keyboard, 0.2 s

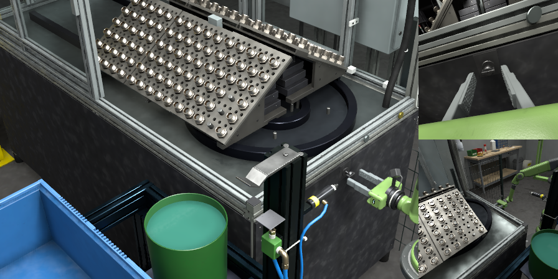R 414 1254 1520, -67 0 74, 74 0 67, 52. Camera 1351, -2 58 81, 100 4 0

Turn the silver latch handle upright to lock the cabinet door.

> a10 w11
